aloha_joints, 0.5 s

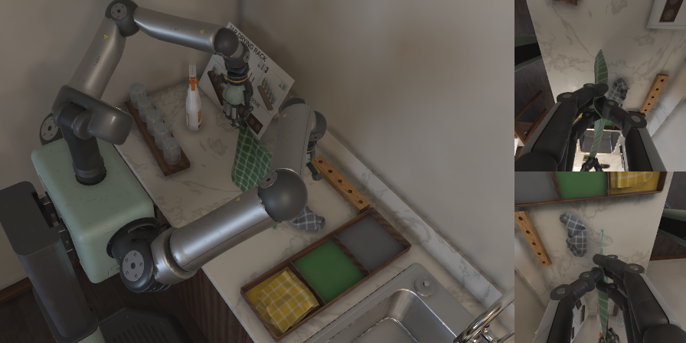R joints 137 25 -127 93 -63 44 -22, 563 -135 1222, 0 16 -99, -100 0 0, 0, tips 0 -7 145, 23 -1 145, 0 11 150, -23 -2 145. L joints 131 26 -119 91 -70 41 -24, 564 123 1220, 0 -17 -99, 100 1 0, 0, tips 0 2 145, 23 2 145, 0 -14 150, -23 0 145. Torso joints 811. Base. Camera -118 -777 2320, 42 49 -76, 81 -58 8
[2.290, 0.450, -2.070, 1.587, -1.228, 0.710, -0.424, 0.00, 0.000, 0.002, 0.145, 0.023, 0.002, 0.145, 0.000, -0.014, 0.150, -0.023, 0.000, 0.145, 2.382, 0.431, -2.218, 1.620, -1.098, 0.775, -0.387, 0.00, 0.000, -0.007, 0.145, 0.023, -0.001, 0.145, 0.000, 0.011, 0.150, -0.023, -0.002, 0.145, 0.811, 0.000, 0.000, 0.000]

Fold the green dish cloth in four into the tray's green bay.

[2.289, 0.452, -2.072, 1.587, -1.228, 0.709, -0.426, 0.00, 0.000, -0.006, 0.141, 0.023, 0.003, 0.144, 0.000, -0.001, 0.145, -0.023, 0.001, 0.145, 2.383, 0.431, -2.218, 1.620, -1.098, 0.776, -0.387, 0.00, 0.000, 0.001, 0.141, 0.023, -0.001, 0.145, 0.000, -0.001, 0.145, -0.023, -0.001, 0.145, 0.811, 0.000, 0.000, 0.000]
